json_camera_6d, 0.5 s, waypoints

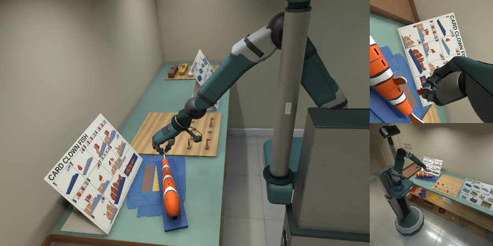R -80 105 1036, -4 61 79, -98 15 -17, 0, tips 16 40 124, 23 54 125, 7 53 125. Base. Camera 1637, -9 -85 -52
{"arm": {"position": [-0.080, 0.105, 1.036], "rotation": [0.217, 0.775, -0.593, -0.975, 0.145, -0.167], "gripper": 0.000, "thumb": [0.016, 0.040, 0.124], "index": [0.023, 0.054, 0.125], "middle": [0.007, 0.053, 0.125]}, "base": [0.000, 0.000, 0.000]}

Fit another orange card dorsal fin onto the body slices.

{"arm": {"position": [-0.077, 0.153, 1.052], "rotation": [0.263, 0.776, -0.574, -0.964, 0.181, -0.196], "gripper": 0.000, "thumb": [0.017, 0.051, 0.120], "index": [0.023, 0.050, 0.124], "middle": [0.006, 0.045, 0.122]}, "base": [0.000, 0.000, 0.000]}
